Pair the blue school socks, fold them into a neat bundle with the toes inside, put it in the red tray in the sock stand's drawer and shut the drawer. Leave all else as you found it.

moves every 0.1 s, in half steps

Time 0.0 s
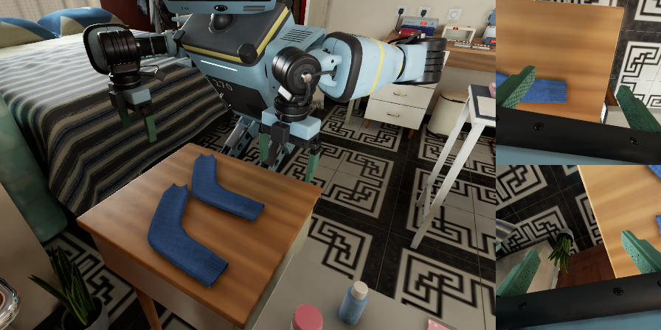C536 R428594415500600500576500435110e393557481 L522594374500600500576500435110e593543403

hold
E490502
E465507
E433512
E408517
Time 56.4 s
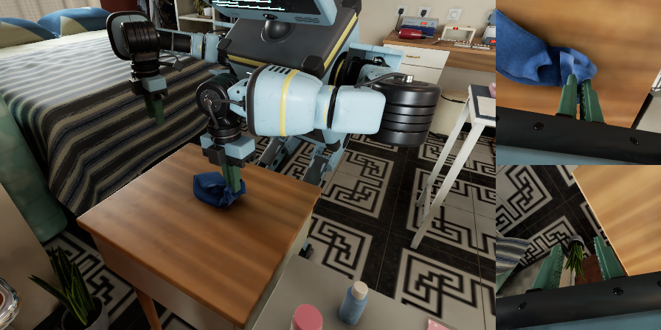C536 R436591429500600500564500423042e404549498 L492604370511599491578486439006e561548351

L486488512492510489500
L484490513492510489500
L484492513492510489500e462480518
Re500498500 L486496512491512491490e466486516
L487500514491512491500e469492515
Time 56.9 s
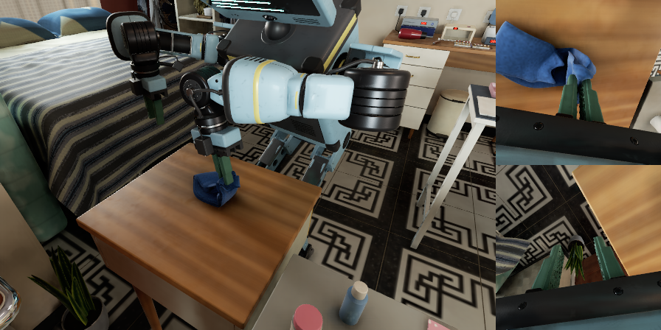C536 R436591429500600500564500423042e404549498 L488602374519596481570473433005e550544355

L487502514492512493500
L488506516491512491500
L488502516492512493500
L488502516492512493500
L490504515492512493500e470486521
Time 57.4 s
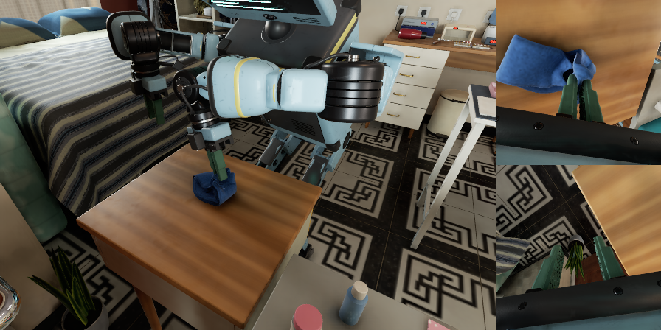C536 R436591429500600500564500423042e404549498 L485603378523593472560463429005e542543359

L492504514491510491500e471482523
L491504512493510492500e475484521
L491506512495508496500e480486518
L492508511495508498500
L494508510495508496500
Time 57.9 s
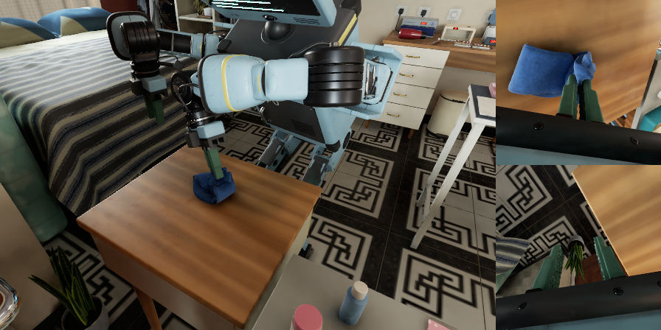C536 R436591429500600500564500423042e404549498 L483605381525590464552456426005e536539364

L494508510495508496500
L495510507495508496500
L497508504
hold
L500500500
hold
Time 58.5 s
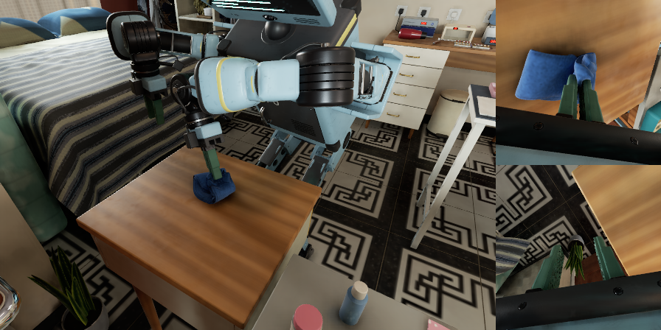C536 R436591429500600500564500423042e404549498 L482607382525588461548453425005e533540366

hold
L499504503501502502500
L497508506504502503500
L497508506504502503500
L497506506504502503514
L495504507507502505504
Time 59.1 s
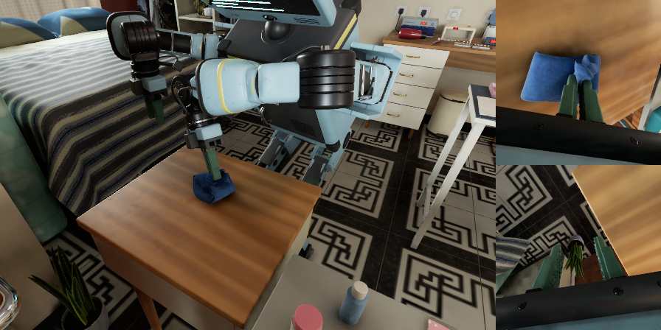C536 R436591429500600500564500423042e404549498 L481608384523590462547456424009e533541366

L493502508511500508508
L494500510513500507500
L496500509513500507514
L496502509513500507500
L495502507514500508508
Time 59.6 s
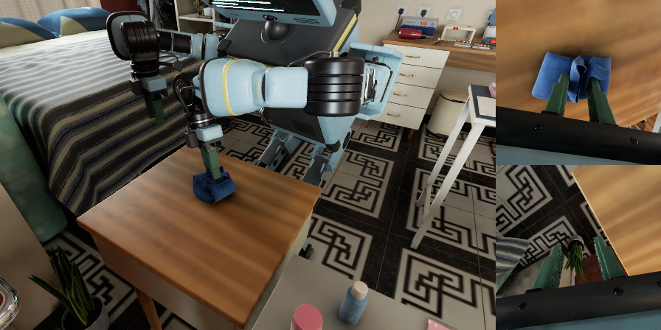C536 R436591429500600500564500423042e404549498 L480608386517595473550468419026e536543363

L495500507514500508500
L495498507511500508509
L494498510511500508500
L496498509513500507497
L498500505509500504500e511498494
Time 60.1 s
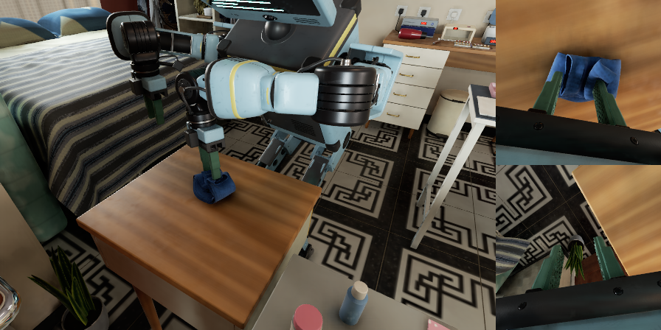C536 R436591429500600500564500423042e404549498 L478608388510598484552481416041e540545360

hold
hold
hold
hold
hold
L495498507504500503505
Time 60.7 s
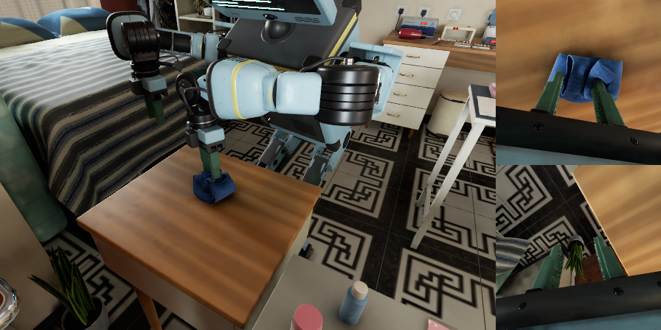C536 R436591429500600500564500423042e404549498 L478608388509599485552483416040e541544360

L492496514506500503500
L492496514507500505500
L492498514507500505500
L492498514507500505500
L491498516507500505500
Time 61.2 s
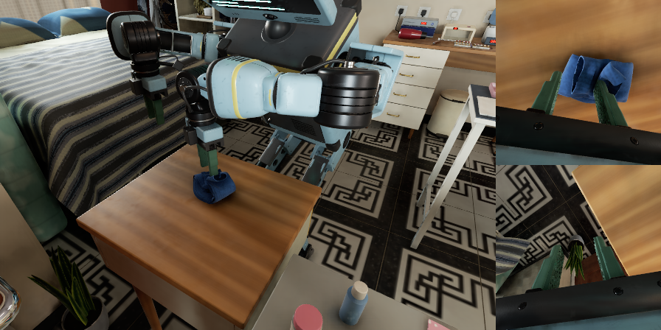C536 R436591429500600500564500423042e404549498 L476607392505600492552490415045e541545360

L491498516506500503500
L491500516506500503503
L491500516
L491500516504500503494
L490498515504500503500
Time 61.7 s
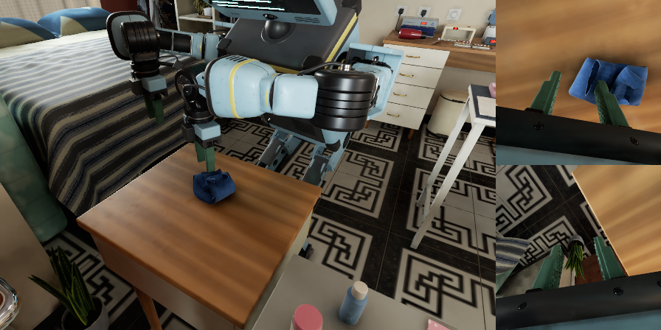C536 R436591429500600500564500423042e404548498 L474607396502600496552495415047e539547360

L492500514504500503500
L493500513504500503500
L494498510504500503503
L497492506503504501500
L499486503503508501504
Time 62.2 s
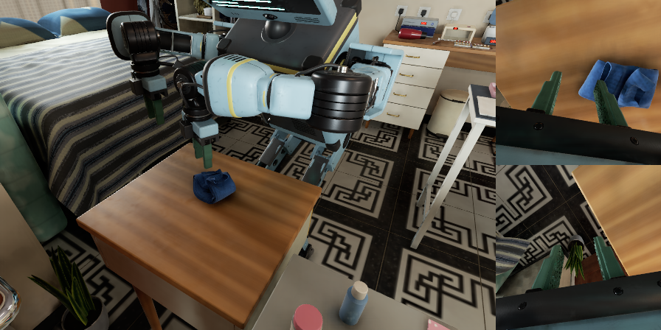C536 R436591429500600500564500423042e404549498 L472606400500600500552500414045e538547361

L498478501500510500500
L498472501500510500500
L499472503500508500500
L500478500500510500508
L500484500500520500500e501490502
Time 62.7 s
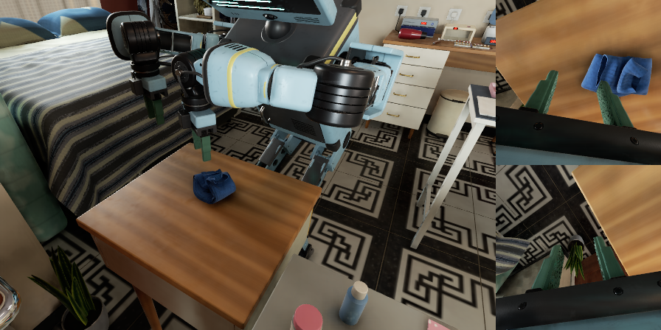C536 R436591429500600500564500423042e404548498 L471600400500600500545500411054e538545361

L500490500500532500505e501492502
L501494497500536500500
L503496496500536500506
L502492495500536500500
L503494494500536500505
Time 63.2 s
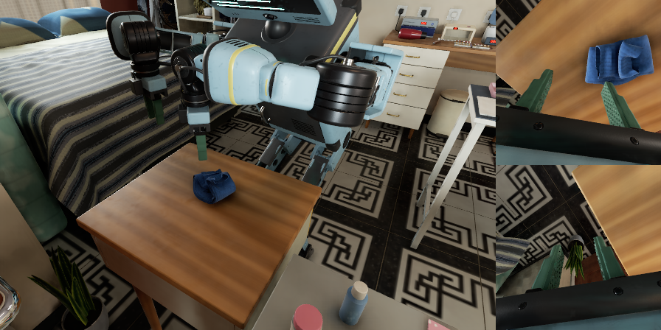C536 R436591429500600500564500423042e404548498 L472598399500600500513500401067e539545361

L503494494500536500500
L503496494500534500506
L504496491500536500500
L506496490500536500505
L506496490500534500500e509498495
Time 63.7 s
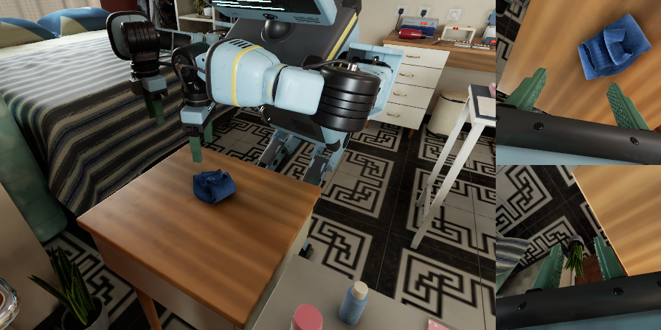C536 R436591429500600500564500423042e404548498 L473596397500600501479500402083e540546359

L505498488498534501506e509498495
L507498487498536501500e509502495
L508498485500536500505e511504494
L508496485500536500500
L508496485500536500506
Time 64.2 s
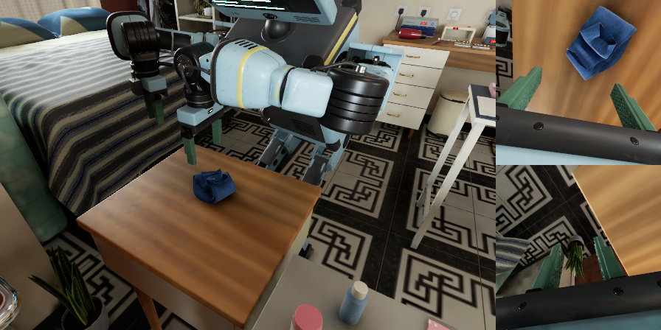C536 R436591429500600500564500423042e404548498 L475595393499600500448500415094e543547358

L508498485500536500500
L508500482500536500505
L510500481500536500500
L510498481499534498506
L509498479499534498500
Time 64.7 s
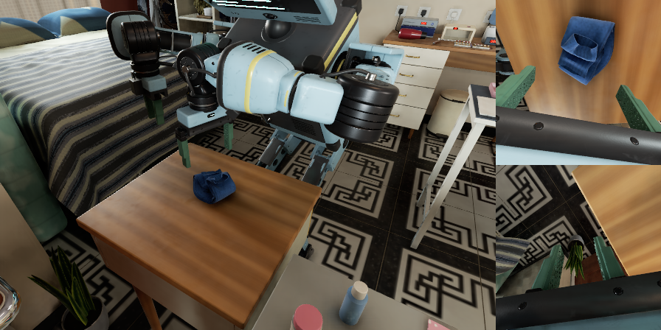C536 R436591429500600500564500423042e404548498 L477595388500600500422500437110e547549356

L507500480500532500500
L507502487500522500500
hold
hold
hold
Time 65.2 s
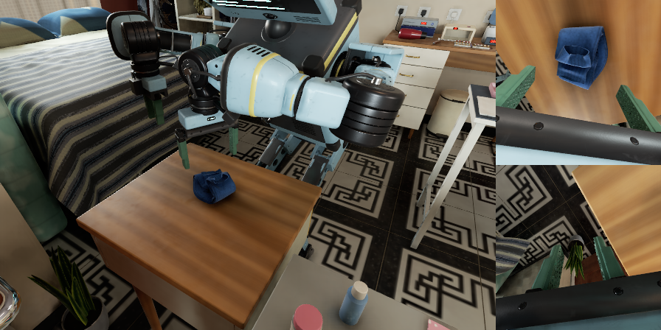C536 R436591429500600500564500423042e404548498 L479595386500600500413500451110e548550355

L509502488500498500482e515496494
L521506475500500500463e530498488
L525510470
L524510473500500500460
L522512477500500500473
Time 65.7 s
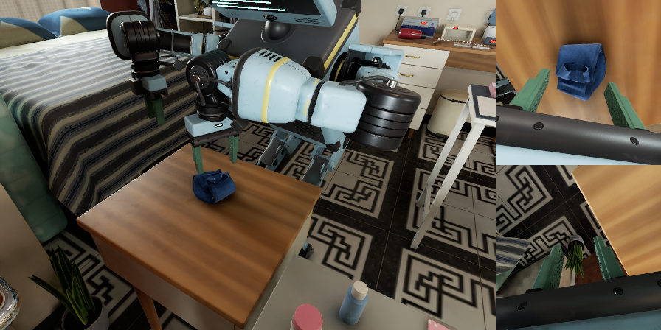C536 R436591429500600500564500423042e404549498 L483597380500600500413500451067e555550352

L518512479500500500469
L515512482
L513512486500500500477
L509512488
L505514493
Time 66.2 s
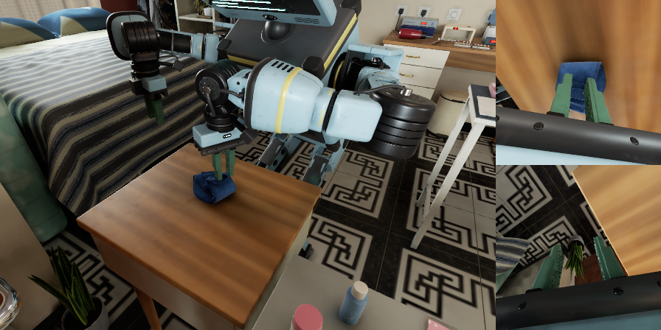C536 R436591429500600500564500423042e404549498 L487600376500600500413500451018e560553350

L503516496
L502518499
L500520500
L498520501
L498520501
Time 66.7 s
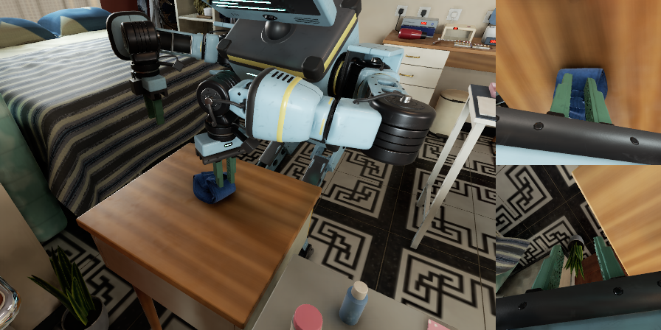C536 R436591429500600500564500423042e404549498 L488605375500600500413500451018e560556350

L500518500
L500514500
L500510500
L497506504
L497502506e496492502
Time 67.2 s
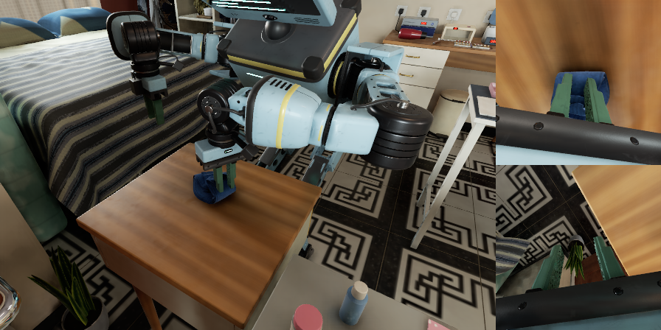C536 R436591429500600500564500423042e404549498 L487609376500600500413500451018e560557350

L494498510
L492496514
L492500515
L492500514
L492498514
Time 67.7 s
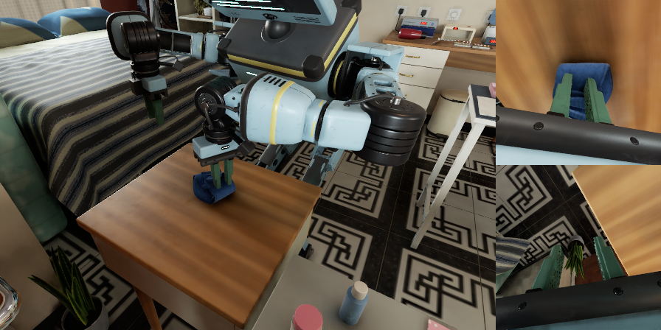C536 R436591429500600500564500423042e404548498 L485608379500600500413500451018e557556351

L492496514
L492496514
L493496513
L493496513
L492496514
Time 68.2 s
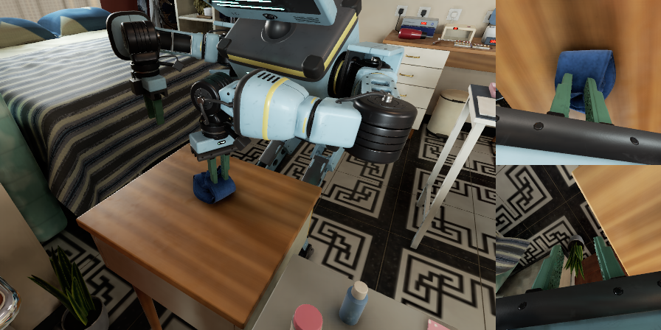C536 R436591429500600500564500423042e404548498 L483607382500600500413500451018e554556352

L492498514
L492498514
L491500516
L489500517
L489500517
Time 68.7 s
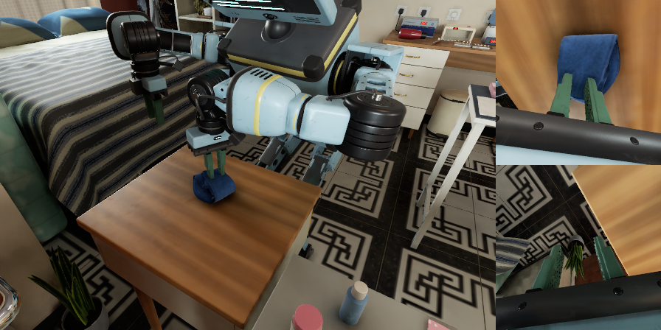C536 R436591429500600500564500423042e404548498 L481607387500600500413500451018e550556353

L489500517
L488502520
L489502517
L492500511
L495500507500500500507
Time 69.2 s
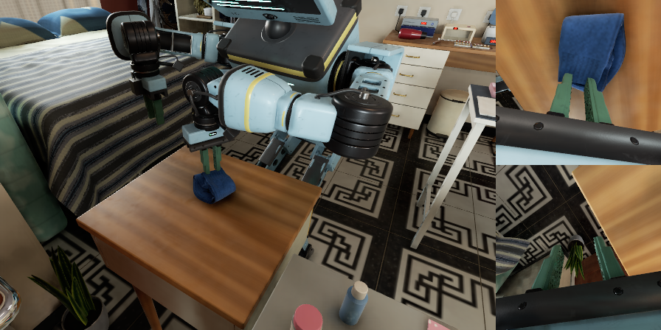C536 R436591429500600500564500423042e404548498 L478607391500600500413500451018e546556355

L497496504
L500490500500500500510
L502480499
L502472499500500500507e503480501
L503468496e504478500
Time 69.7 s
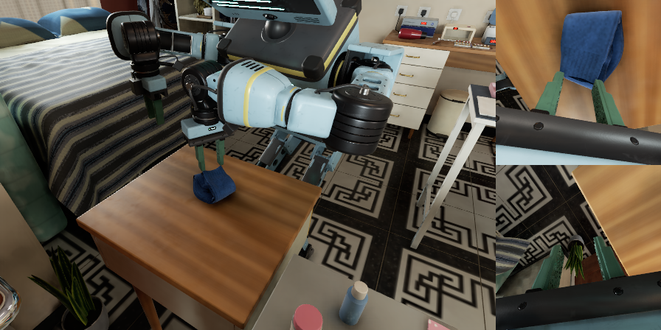C536 R436591429500600500564500423042e404549498 L478603391500600500413500451040e546553355

Re498498501 L504468495e506482499
L503478496e504490500
Le504492500
hold
hold
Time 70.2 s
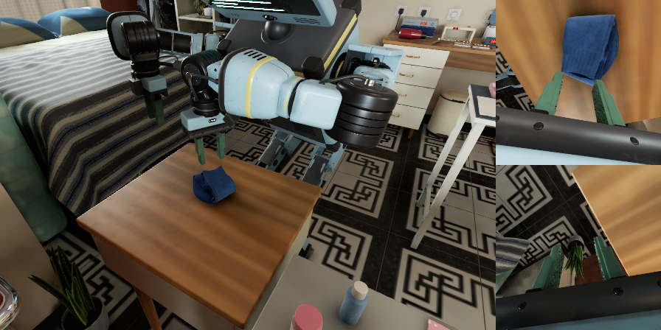C536 R436591429500600500564500423042e404549498 L478599391500600500413500451040e547551355

L501500493500498500517
L499502485500498500535
L498504480500498500500
L499504482500498500533
L499504485500498500500
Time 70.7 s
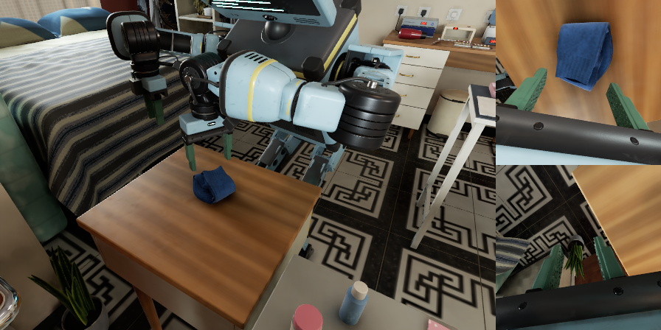C536 R436591429500600500564500423042e404549498 L478599387500600500414500449088e548551355

L499504489500498500522
L500504491500496500500
L500506491
L501510493
L500514496
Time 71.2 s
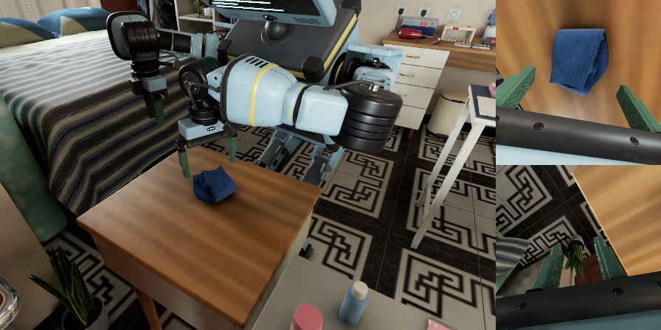C536 R436591429500600500564500423042e404549498 L478601385500600500415500448110e549552354

L500520496
L500526496
L501530497
L500530500
L500528500
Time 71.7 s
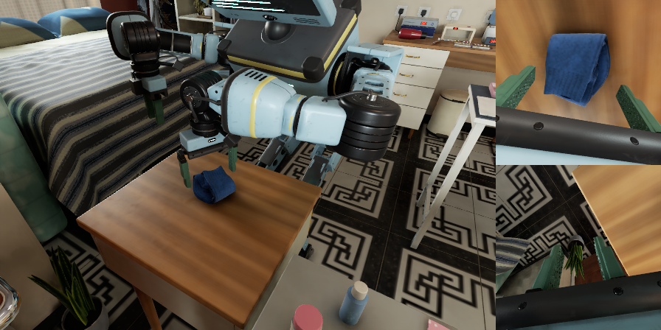C536 R436591429500600500564500423042e404549498 L478608384500600500415500448110e549556354

L500526500
L499522498
L500518500e500502500
L500516500
L501516502
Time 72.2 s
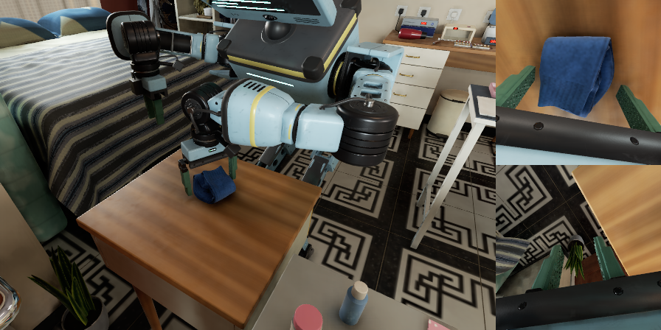C536 R436591429500600500564500423042e404548498 L478614384500600500415500448110e549559353

L501516502
L500512500
hold
L500502500
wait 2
L500500500500500500497
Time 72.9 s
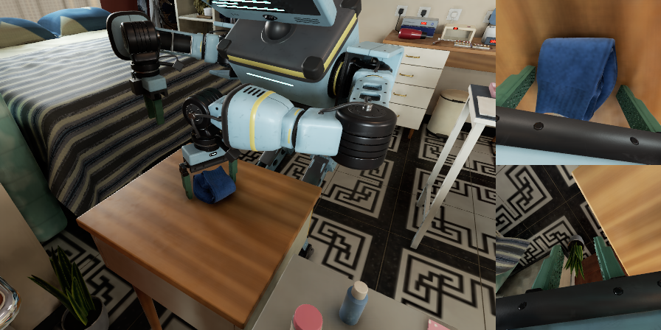C536 R436591429500600500564500423042e404549498 L478616384500600500415500448110e549560353

hold
L500500500500500500497
hold
L500500500500500500497
hold
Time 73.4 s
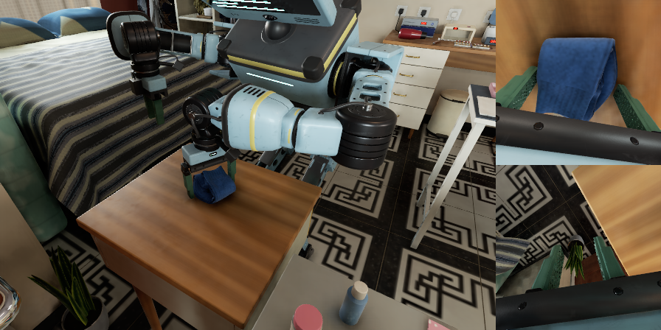C536 R436591429500600500564500423042e404549498 L478616384500600500415500448102e549560353

L500500500500500500497
hold
L501500502500500500497
hold
hold
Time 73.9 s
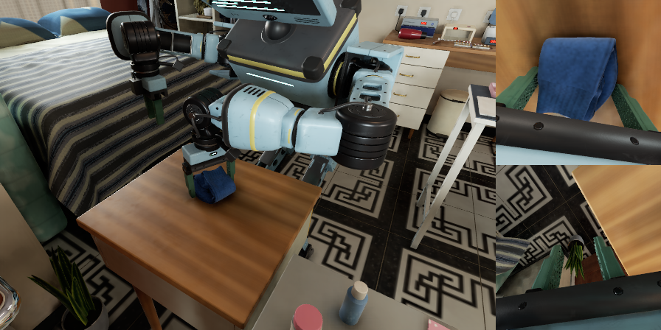C536 R436591429500600500564500423042e404548498 L478616384500600500415500448096e549560353

hold
L502500499500500500497
hold
L500502500500500500497
hold
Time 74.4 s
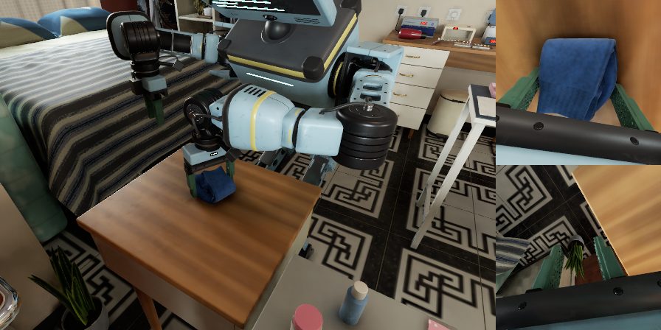C536 R436591429500600500564500423042e404548498 L478616384500600500415500448090e549560353

L500502500500500500497
hold
L500502500500500500497
hold
L500502500500500500497
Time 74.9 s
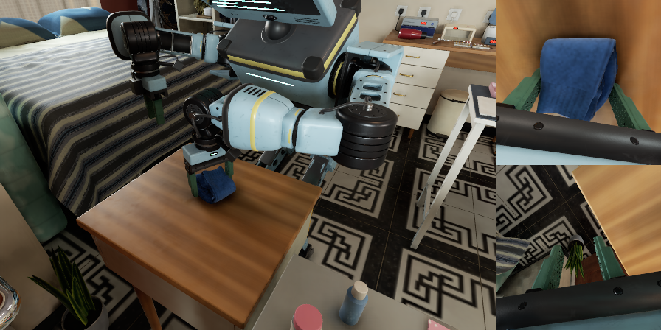C536 R436591429500600500564500423042e404549498 L478616384500600500415500448084e549560353

hold
L500500500500500500497
hold
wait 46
L500502500500500500497
hold
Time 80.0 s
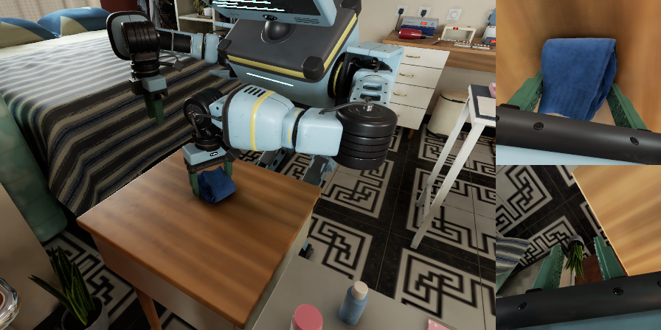C536 R436591429500600500564500423042e404548498 L478616384500600500415500448078e549560353

hold
L500502500500500500497
hold
L500502500500500500497
hold
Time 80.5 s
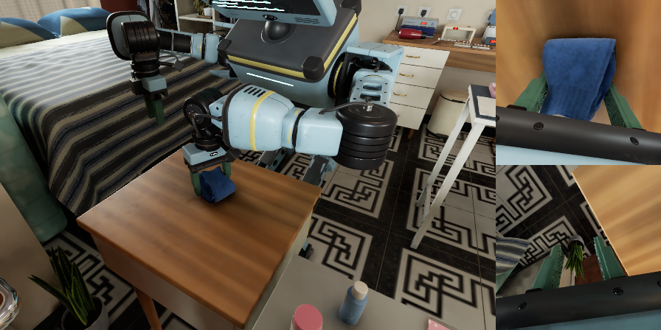C536 R436591429500600500564500423042e404549498 L478616384500600500415500448069e549560353

hold
L500502500500500500497
hold
L503502501500500500497
hold
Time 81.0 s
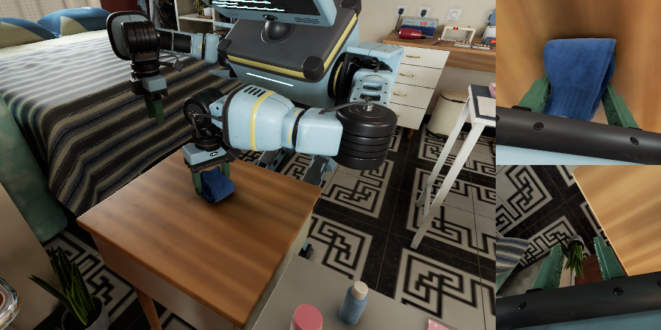C536 R436591429500600500564500423042e404549498 L478616384500600500415500448063e549560353

L500502500500500500497
hold
L500502500500500500497
hold
L500502500500500500497
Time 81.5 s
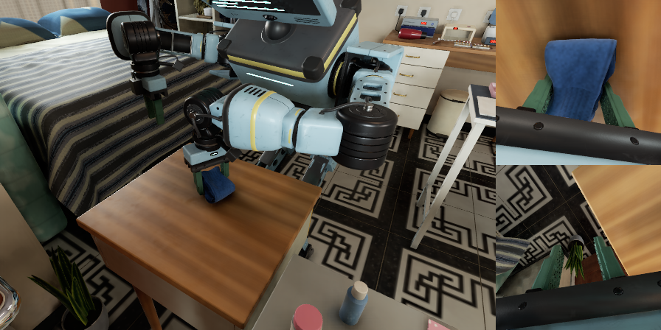C536 R436591429500600500564500423042e404549498 L479616384500600500415500448057e549560353

hold
hold
hold
L500502500500500500497
hold
L503502501500500500497
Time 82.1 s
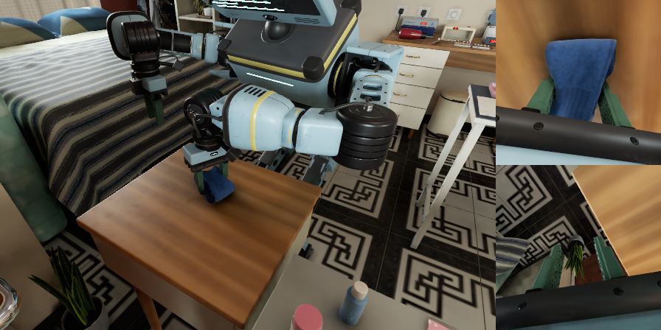C536 R436591429500600500564500423042e404548498 L479616384500600500415500448051e549560353

hold
L500502500500500500497
L500502500
hold
hold
L500502500500500500497
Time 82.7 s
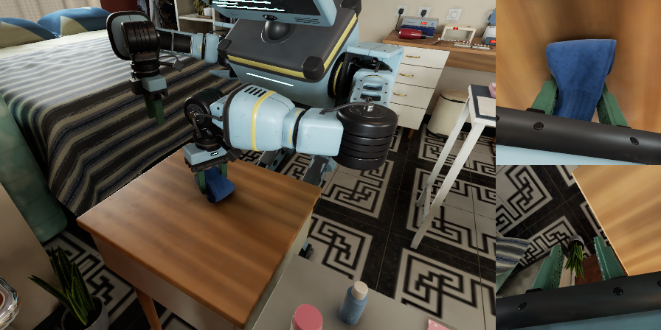C536 R436591429500600500564500423042e404549498 L479616384500600500415500448045e549560353

hold
L500502500500500500497
hold
L500502500500500500497
hold
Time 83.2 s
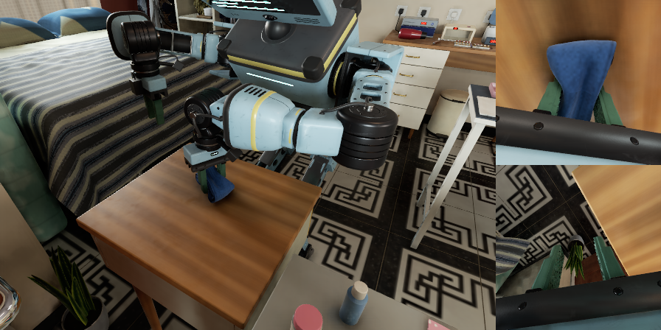C536 R436591429500600500564500423042e404549498 L479616384500600500415500448036e549560353

hold
hold
L500502500500500500497
hold
L500502500500500500497
hold
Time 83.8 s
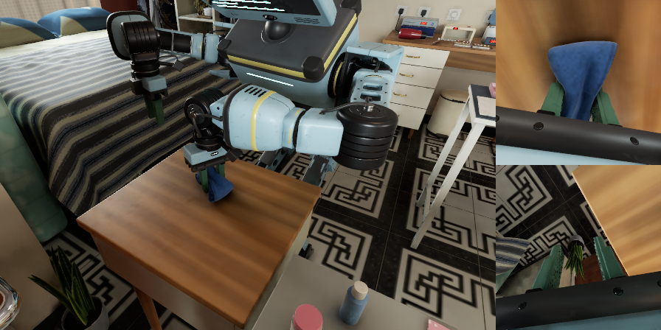C536 R436591429500600500564500423042e404548498 L479616384500600500415500448031e549560353

L500502500500500500497
hold
L500502500500500500497
hold
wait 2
L500500500
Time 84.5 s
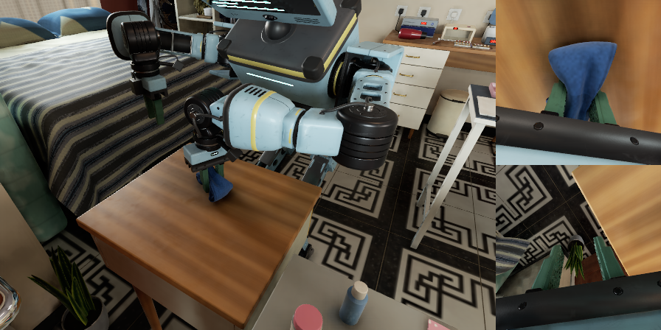C536 R436591429500600500564500423042e404548498 L479616384500600500415500448026e549560353

L500496500
L500490500
L500484500
L500482500
L500480500
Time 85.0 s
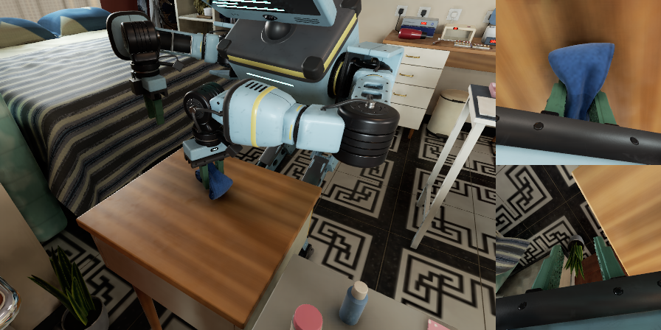C536 R436591429500600500564500423042e404548498 L479613384500600500415500448026e549559353

L500478500
L502478499
L504480498
L504478498
L505474497
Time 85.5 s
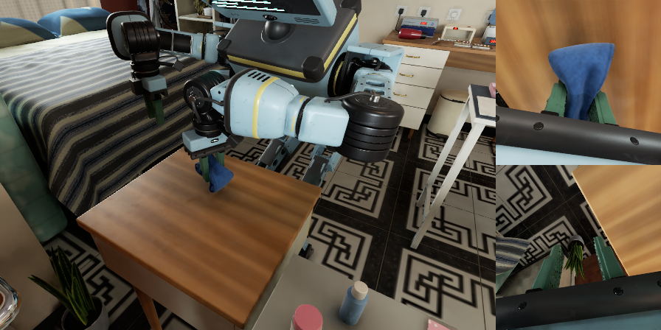C536 R436591429500600500564500423042e404548498 L480607384500600500415500448026e550556353

L507472496
L511472496e511480499
L513472495e512480498
L512470493e512482498
L512470493
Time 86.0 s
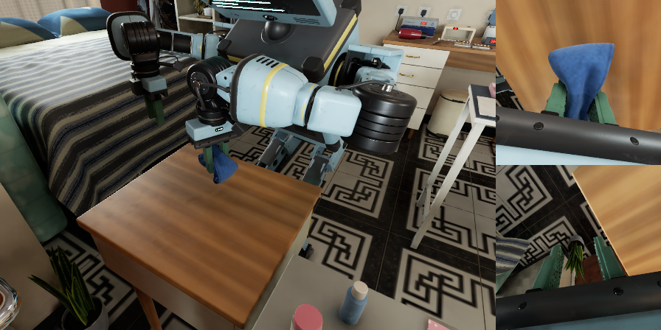C536 R436591429500600500564500423042e404549498 L483599382500600500415500448026e553552353

L509472495
L506488499
hold
hold
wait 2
B498500500
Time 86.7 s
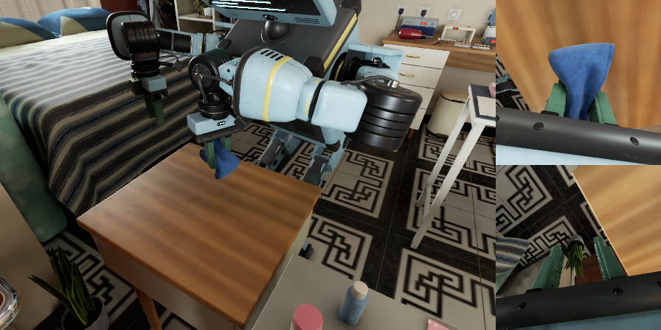C536 R436591429500600500564500423042e404548498 L484596382500600500415500448026e554550352

B496500500
B495500500
B493500500
B492500500
B492500500
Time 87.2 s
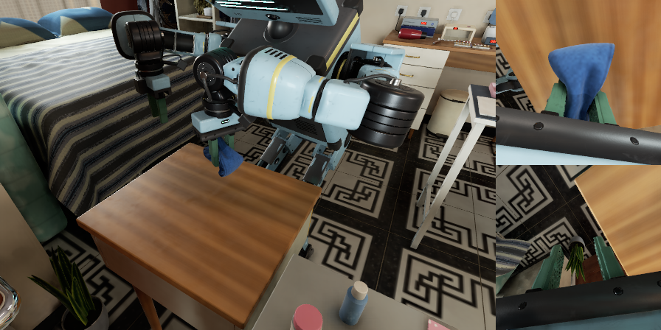C536 R438591432500600500564500423042e406548500 L486596385500600500415500448026e556550355

B491500500
B490500500
B490500500
B490500500
B490500500
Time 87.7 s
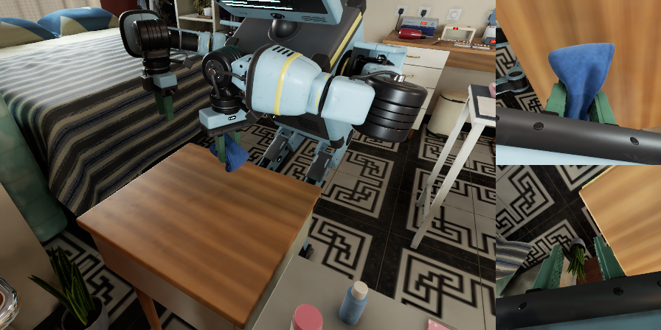C536 R442591435500600500564500423042e409548504 L489596389500600500415500448026e560550359

B490500500
B490500500
B491500500
B492500500
B494500500
